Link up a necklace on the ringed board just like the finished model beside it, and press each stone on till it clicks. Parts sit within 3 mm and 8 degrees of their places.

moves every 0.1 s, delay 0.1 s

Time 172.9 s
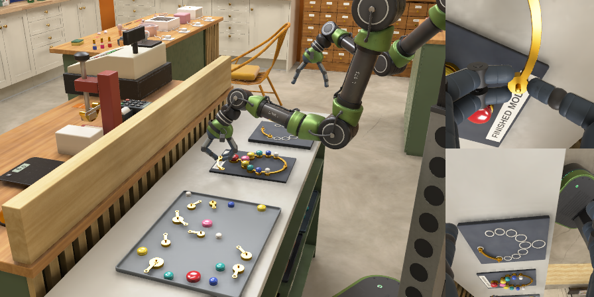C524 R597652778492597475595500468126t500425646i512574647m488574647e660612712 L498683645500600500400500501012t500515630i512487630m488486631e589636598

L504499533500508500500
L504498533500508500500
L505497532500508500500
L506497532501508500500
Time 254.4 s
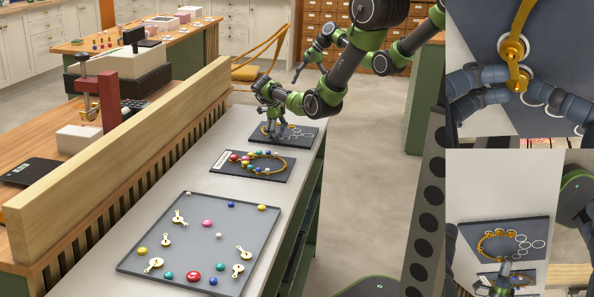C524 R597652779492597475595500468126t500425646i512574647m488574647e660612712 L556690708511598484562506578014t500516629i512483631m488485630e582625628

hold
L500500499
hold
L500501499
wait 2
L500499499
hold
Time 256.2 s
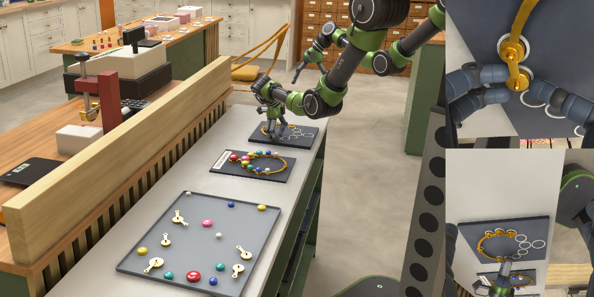C524 R597652779492597475595500468126t500425646i512574647m488574647e660612712 L556690708511598484562506578019t500518630i512481631m488483631e582625628

Lt500505500i500496500m500495500
L501499499i500497500
hold
hold
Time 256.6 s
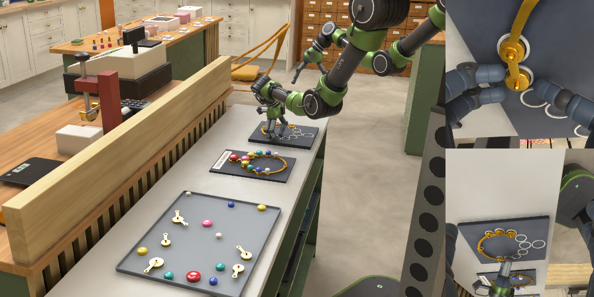C524 R597652779492597475595500468126t500425646i512574647m488574647e660612712 L556690708511598484562506578027t500523630i512478631m488479631e582625628

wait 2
L500498499
L500497498501500501500
L500492498503500502500
L501487497505500504500
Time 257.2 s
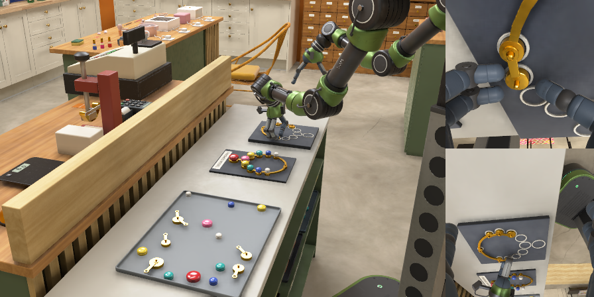C524 R597652779492597475595500468126t500425646i512574647m488574647e660612712 L556689708510598485562505578028t500523630i512478631m488478631e582626627

L501479497508499505500
L500473493510499507500
L492472480510495507500
L484476465508492506500m500499500
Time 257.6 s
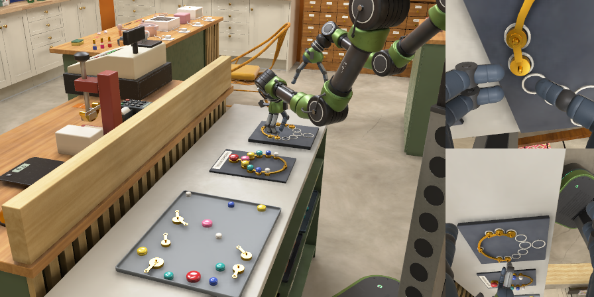C524 R597652779492597475595500468126t500425646i512574647m488574647e660612712 L555681706503600496561501580028t500523630i512478631m488478631e587630619

L476486452505488504500
L472493446502486502500t500501500i500499500
L470498442500485500500
L470499441500485500500m500499500
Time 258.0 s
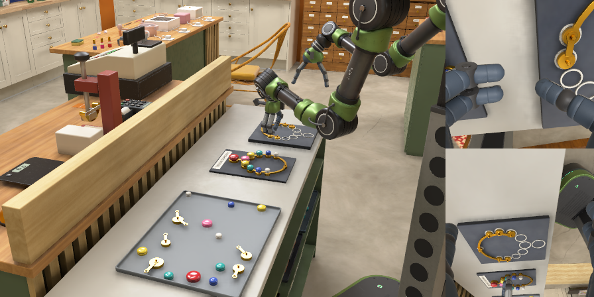C524 R597652778492597475595500468126t500425646i512574647m488574647e660612712 L546678689500600501547499588029t500524630i512477631m488477631e591635606

L471500442499485500500t500501500
L471500443499485500500t500501500i500499500m500499500
L471500444499485500500m500499500
L470500443500485500500t500501500i500499500m500499500
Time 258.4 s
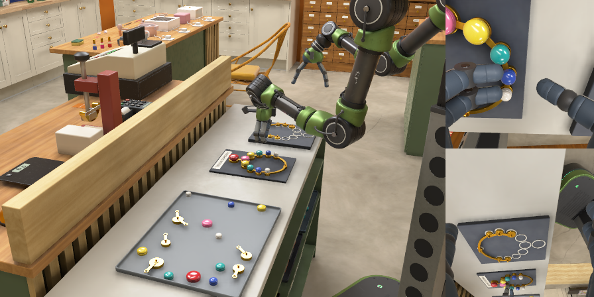C524 R597652779492597475595500468126t500425646i512574647m488574647e660612712 L536678669501600501531499595031t500525630i512477631m488477631e595637596

L470501443499486501500i500499500
L470501443499486501500
L470501444499486501500
L470501444499485500500
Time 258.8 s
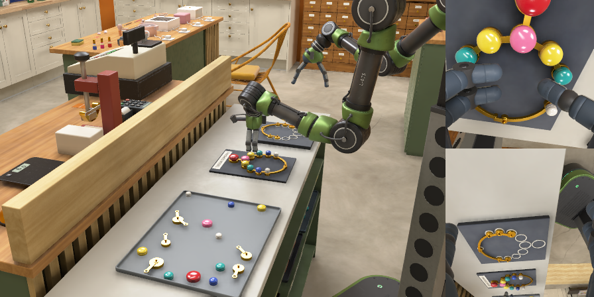C524 R597652778492597475595500468126t500425646i512574647m488574647e660612712 L525678650500600501514499599032t500525630i512476631m488476631e598637591

L471500443499485500500
L472498443499485500500
L472498442499485500500
L472498441499485500500
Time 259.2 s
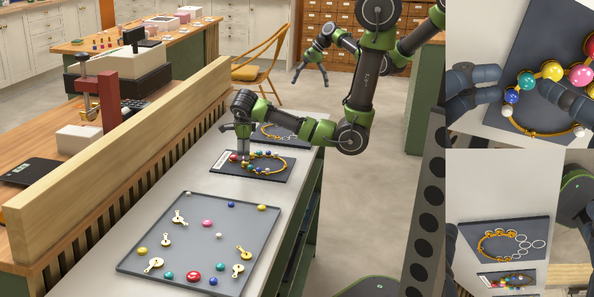C524 R597652778492597475595500468126t500425646i512574647m488574647e660612712 L515678630500600501496499600032t500525630i512476631m488476631e598638589

L470499441499485501500
L470500442499485501500
L469501443499486501500
L470501444500486500500
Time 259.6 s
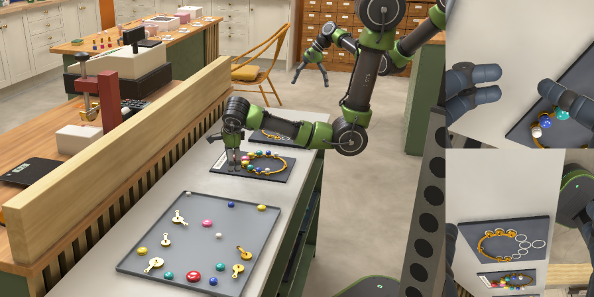C524 R597652778492597475595500468126t500425646i512574647m488574647e660612712 L505678610500600501478499598032t500525630i512476631m488476631e594637588

L470500443500485500500
L471500442499485500500
L470499442499485500500
L469498442499485501500
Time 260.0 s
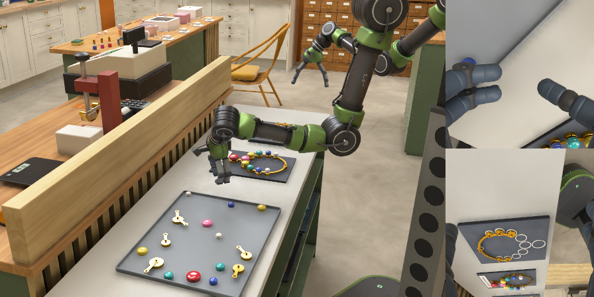C524 R597652778492597475595500468126t500425646i512574647m488574647e660612712 L493678588500600501459499591032t500525630i512476631m488476631e586636584

L470499443499485501500
L471499444499485500500
L473499444499486500500
L473498443500486500500
